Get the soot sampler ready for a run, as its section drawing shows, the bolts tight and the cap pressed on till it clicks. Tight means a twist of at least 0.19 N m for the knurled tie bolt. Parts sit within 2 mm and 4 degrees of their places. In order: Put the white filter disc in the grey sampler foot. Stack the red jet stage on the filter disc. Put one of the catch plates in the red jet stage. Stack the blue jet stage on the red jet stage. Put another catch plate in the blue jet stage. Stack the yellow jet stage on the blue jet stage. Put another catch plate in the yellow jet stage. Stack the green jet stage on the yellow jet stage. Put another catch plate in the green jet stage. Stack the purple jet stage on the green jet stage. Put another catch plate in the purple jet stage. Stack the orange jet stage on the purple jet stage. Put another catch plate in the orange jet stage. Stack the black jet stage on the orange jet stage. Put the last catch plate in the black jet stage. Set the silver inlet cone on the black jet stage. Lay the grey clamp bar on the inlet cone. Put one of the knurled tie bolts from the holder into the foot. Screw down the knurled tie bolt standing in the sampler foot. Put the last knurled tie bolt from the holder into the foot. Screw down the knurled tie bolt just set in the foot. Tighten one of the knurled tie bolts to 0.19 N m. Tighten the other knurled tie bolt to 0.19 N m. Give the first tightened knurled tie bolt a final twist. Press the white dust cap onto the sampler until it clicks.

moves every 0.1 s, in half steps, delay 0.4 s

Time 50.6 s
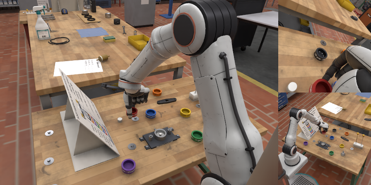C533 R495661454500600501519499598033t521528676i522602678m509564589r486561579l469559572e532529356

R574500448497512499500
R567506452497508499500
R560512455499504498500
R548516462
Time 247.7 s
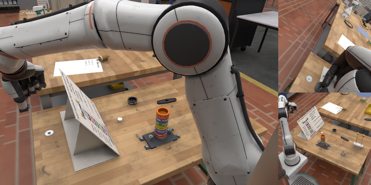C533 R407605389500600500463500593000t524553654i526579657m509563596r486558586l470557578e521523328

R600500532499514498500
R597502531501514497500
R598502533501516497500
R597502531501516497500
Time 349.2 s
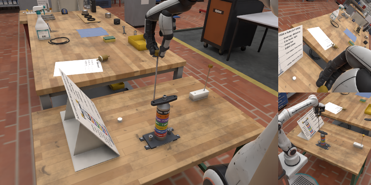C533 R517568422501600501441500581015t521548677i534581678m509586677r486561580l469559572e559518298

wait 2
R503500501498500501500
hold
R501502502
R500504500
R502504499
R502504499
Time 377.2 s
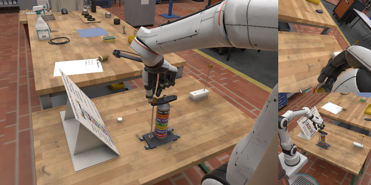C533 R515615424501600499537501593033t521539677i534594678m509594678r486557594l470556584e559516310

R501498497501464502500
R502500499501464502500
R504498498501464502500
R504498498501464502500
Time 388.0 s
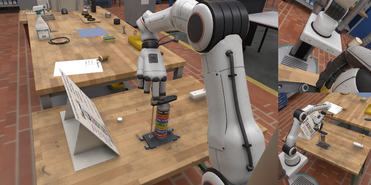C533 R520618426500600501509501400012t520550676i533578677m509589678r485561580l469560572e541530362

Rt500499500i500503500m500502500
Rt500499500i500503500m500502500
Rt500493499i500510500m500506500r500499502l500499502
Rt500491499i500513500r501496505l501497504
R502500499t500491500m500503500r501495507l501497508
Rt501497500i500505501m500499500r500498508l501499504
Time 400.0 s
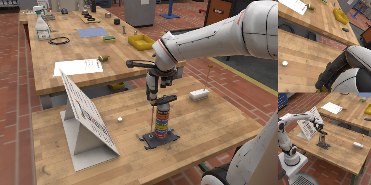C533 R515618423499600500503500600011t522550676i534576678m509589678r485561579l469559572e561517303

R508498502498538496500
R507498501498538496500
R507498501499538498500
R509498500499538498500
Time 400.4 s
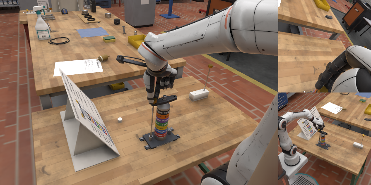C533 R515618424499600500531500595010t522550676i534575678m509589678r485561579l469559572e560516308

R509498500498538496500
R509498500498538496500
R509498500497538499500
R509498500497540499500
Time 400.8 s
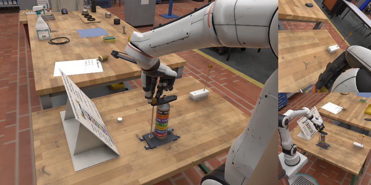C533 R515618424499600500557500582010t522550676i534575678m509588678r485561579l469559572e556516315

R508498498499538498500
R508498498499538498500
R508498498497538499500
R508498498496538497500
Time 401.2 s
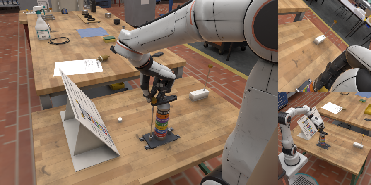C533 R515618425499600500578500563010t522550676i534575678m509588678r485561579l469559572e551516322

R510498497497538499500
R509498495497540499500
R509498495497540499500
R507498496497540499500
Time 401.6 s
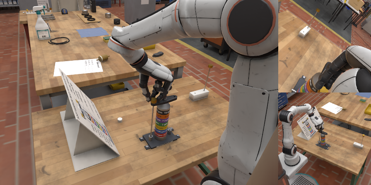C533 R515618426499600501592500539010t522550676i533575678m509588678r485561579l469559572e546517329

R509498495497538499500i498492496m499486494
R507498496497538499500
R506498494497538499500
R506498494497538499500
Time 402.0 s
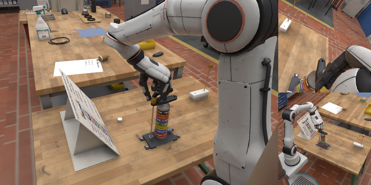C533 R516618427500600500599500511010t522550676i533575678m509588678r485561579l469559572e541519337

R506498494498538501500
R506498494498540501500
R506498494498540501500
R506498494497540499500
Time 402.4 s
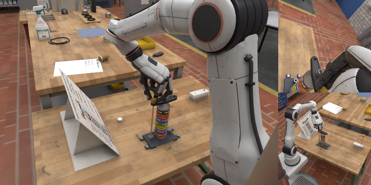C533 R517618427500600500598500482010t522550676i534575677m509588678r485561579l469559572e538522344

R506498494497538499500
R505498493498538501500
R505498493498538501500
R503498494498540501500
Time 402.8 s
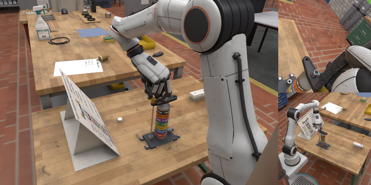C533 R518618427500600501589501455010t522550676i534574677m509588678r485561579l469559572e536525350

R503498494498540501500
R503498494498538501500
R503498494498538501500t502525491i498493498
R503498494498538501500
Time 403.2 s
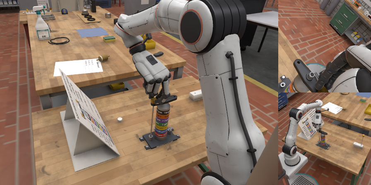C533 R519618427500600500573500432010t522549676i534574677m509588678r485561579l469559572e536527355

R502498495498538501500
R502498495499538503500
R502498495499538503500
R502498495499536503500
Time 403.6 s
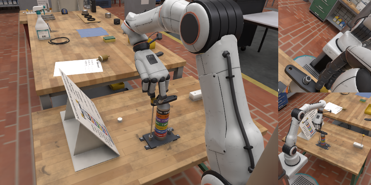C533 R520618427500600500550500414010t522550676i533574677m509588678r485561579l469559572e537529359

R500498496498528501500
R500498496498518501500
R500498496501508502500
R500498496501502502500
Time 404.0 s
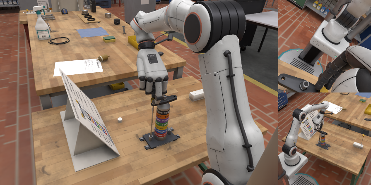C533 R520618426500600500524500403010t521550676i533574678m509588678r485561579l469559572e539530361

hold
hold
Rt501515495i499496498m500491496
Rt500503500i500499500m500498500
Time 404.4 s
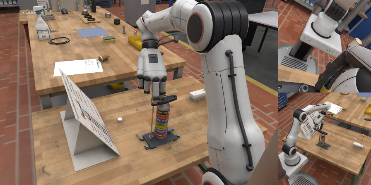C533 R521618426500600500509500400010t521550676i533574678m509588678r485561579l469559572e541530362

Rt500499500i500501500m500501500
Rt500499500i500502500m500501500
Rt500499499m500502499
Rt500498500i500503500m500502500
Rt500493500i500511501m500507500r500498503l501498503
Rt499490500i500519500m500508500r501496505l500498505
Rt500493500i499519500m500504500r500497509l501496506
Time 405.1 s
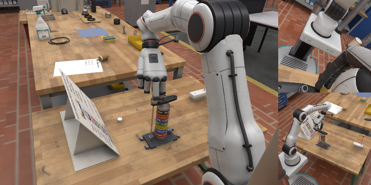C533 R521618426500600500509500400014t522547677i534576678m509590678r485561579l469559572e541530361

R502498499t500498500i500509500m500499500r500500506l501498507
Ri500501500m500496500r500500504l501500505
Ri500497500r500500503l501500505
Rr500500503
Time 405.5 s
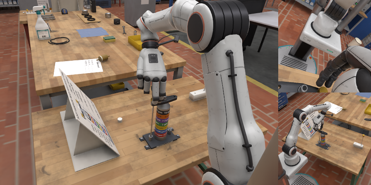C533 R520618426500600500509500400029t522541677i534586678m509596678r486559582l469557575e541530362

Rr500500503
Rr500500503l500500501
hold
Rr500499502
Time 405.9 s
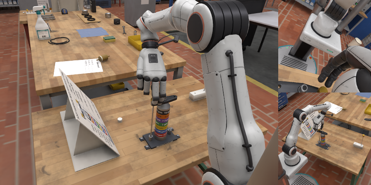C533 R520618426500600500509500400034t521539677i534595678m509594678r486558589l470556582e541530362

R501498497500498500500
R501496497500490500500
R501494497500480500500
R499494498500470500500
R500494500500464500500
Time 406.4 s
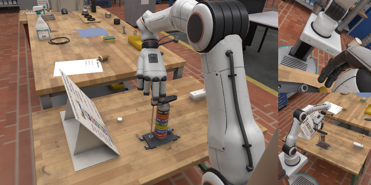C533 R520618426500600500509500400033t521539677i533594678m509594678r486557594l470555584e541530362

R499492498500462500500
R499492498500462500500
R499492498502462499500
R499494498501464497500
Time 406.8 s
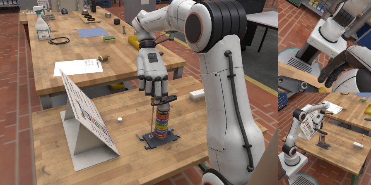C533 R520617426499600500527500404033t521539677i533594678m509594678r486557594l470555584e540530361

R499492498499464498500
R500494500500462500500
R502496499500462500500
R501498497500462500500
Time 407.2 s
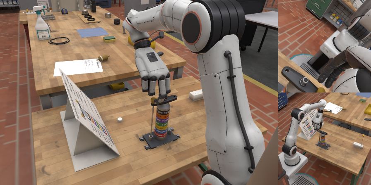C533 R519616426499600500553501415033t521539677i533594678m509594678r486557594l470555584e537529358

R501498497502464499500
R501498497502464499500
R501496497500462500500
R501498497500462500500
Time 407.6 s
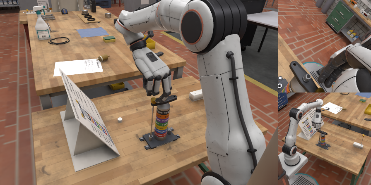C533 R518615427499600499575500434033t521539677i533594678m509594678r486557594l470555584e536527355

R502498499502464499500
R502498499502464499500
R501496497500462500500
R501498497500462500500
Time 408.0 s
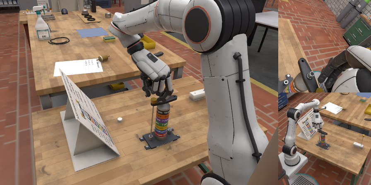C533 R518615426499600499591500458033t521539677i533594678m509594678r486557594l470555584e536524349

R499498498502462499500
R501498497502464499500
R501498497500464500500
R502498499501464502500
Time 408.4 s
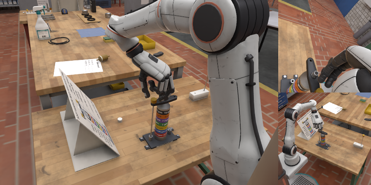C533 R517615426500600499599500485033t521539677i533594678m509594678r486557594l470555584e538522343

R502498499501464502500
R501498497500462500500
R501496497502462499500
R503496496503464501500
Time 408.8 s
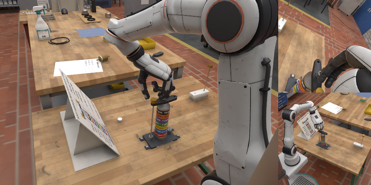C533 R516615426500600499599500513033t521539677i533594678m509594678r486557594l470555584e541519336

R503498496501464502500
R501498497500464500500
R502498499502464499500
R502498499503462501500
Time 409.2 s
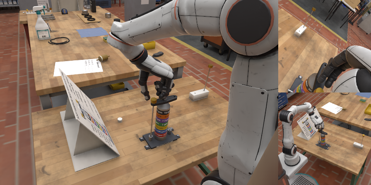C533 R516615425500600499591500541033t521539677i533594678m509594678r486557594l470555584e546517329

R501498497501462502500
R501498497501462502500
R502498499501464502500
R502498499501464502500
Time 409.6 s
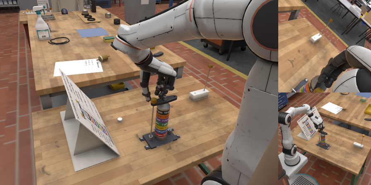C533 R516615425501600499576500565033t521539677i533594678m509594678r486557594l470555584e551516322

R502498499501464502500
R504498498501462502500
R503498496503462501500
R503498496503462501500
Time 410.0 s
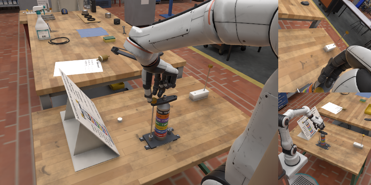C533 R516615424500600499554500584033t521539677i533594678m509594678r486557594l470555584e557516314

R502498499500464500500
R502498499500464500500
R502498499501464502500
R504498498499464503500
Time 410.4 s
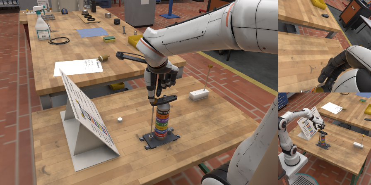C533 R516615423501600500528500596033t521539677i533594678m509594678r486557594l470555584e561516307

R504498498499462503500
R502498499501462502500
R502498499501464502500
R502500499499464503500
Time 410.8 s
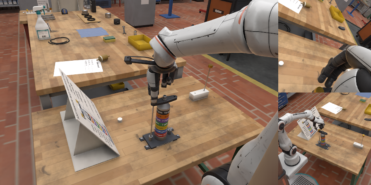C533 R516615423501600500500500600033t521539677i533594678m509594678r486557594l470555584e562517302

R502500499499464503500
R502500499501464502500
R502500499500462500500
R502498499498462501500
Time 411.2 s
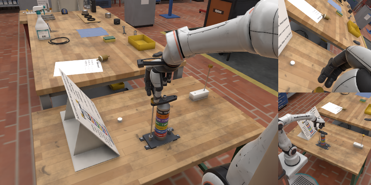C533 R517615422501600500472500596033t521539677i533594678m509594678r486557594l470555584e561517300

R500498500497464504500
R502502499497462504500
R502504499499462503500
R502504499498462501500
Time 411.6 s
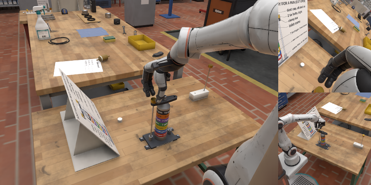C533 R517615422502600501446500584033t521539677i533594678m509594678r486557594l470555584e558517302

R502504499498464501500
R500506500498462501500
R502506499498462501500
R502506499498464501500
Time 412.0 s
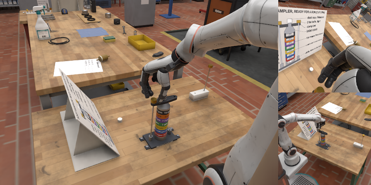C533 R518615422501600501425500566033t521539677i533594678m509594678r486557594l470555584e556516308

R502506499498464501500
R502506499498466501500
R502504499497472499500
R502504499497480499500
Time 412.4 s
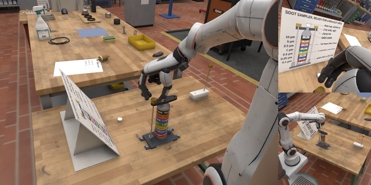C533 R519617422500600501409500542033t521539677i533594678m509594678r486557594l470555584e555516316

hold
hold
hold
R499498498500500500500t500502500m500499500
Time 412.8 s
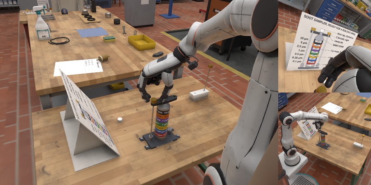C533 R519618422500600501402500519033t521539677i533594678m509594678r486557594l470555584e555516325

Rt500505500i500496500m500495500
Rt500505500m500495500
Rt500505500i500496500m500495500
Rt500505500i500496500m500495500
Rt500504500i500496500m500499500
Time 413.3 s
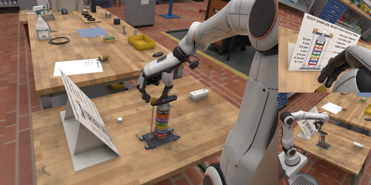C533 R519618422500600500401500517033t521539677i533594678m509594678r486557594l470555584e555516327

Rt500505500i500495500
Rt500500499i500495500
R502500499i500495500
Ri500495500
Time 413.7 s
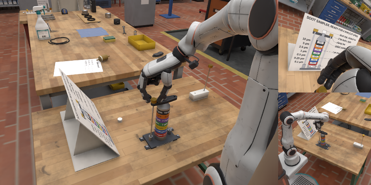C533 R519618422500600500401500517022t522545677i533589678m509588678r486557594l470555584e555516327

Rt500507498i500498499m500496498r500500499
Rt501516497i499495498m500492497r500500496l501501497
Rt501519495i498493497m499491496l501501496
R502498499r500500496
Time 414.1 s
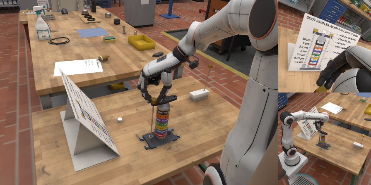C533 R519618422500600500401500517019t522546677i534584678m509589679r486557594l470555584e555516327

R500498500500506500500t501518494i498492497m499490496r500500496l501501496
R500498500500514500500r500500496
R500498500500524500500t501519494i499491497m500489496r500501496l501501497
R500498500501532502500t502521493i498490496m500488495r500501496l500501497
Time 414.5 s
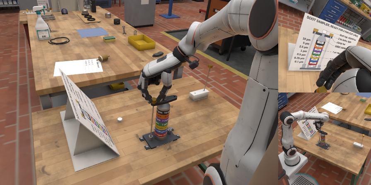C533 R519618422500600500401500517015t522549676i533582678m509588678r486557590l470556581e555516327

R500498500501536502500t502523492i498489496m500487495r500501496l500501497
R500498500502538499500i498490496r500501496l500501497
R500498500502538499500r500501497l500501497
R500500500503538501500r499501497
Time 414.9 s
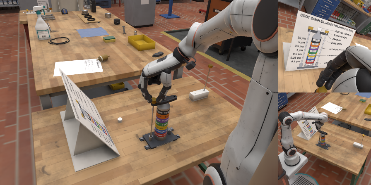C533 R519618422500600500405501530014t522549676i534582678m509588678r486557586l470557577e555516324

R500500500503538501500
R500498500502538499500r499502499l500501499
R501500502502536499500
R501500502502536499500
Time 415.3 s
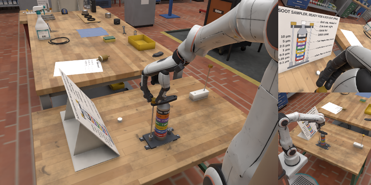C533 R518618422500600499417501556014t522549676i534581677m509588678r486558581l470559573e556516315

R503500501502538499500t501523492r500502499
R503500501502538499500
R503500501502536499500
R503500501500536500500
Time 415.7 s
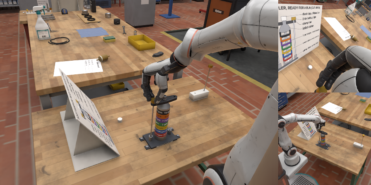C533 R517618422500600500436500577013t522550676i534581677m509588678r485560580l469560572e557516308

R503500501500536500500
R503500501501536497500
R503500501501536497500
R503500501500536500500
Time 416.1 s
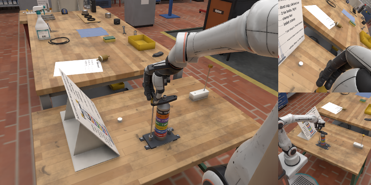C533 R517618422500600500460500592013t522550676i534582677m509588678r486561579l469560572e559517302

R503500501500538500500
R504500503499538498500
R504500503499538498500
R504500503501538497500
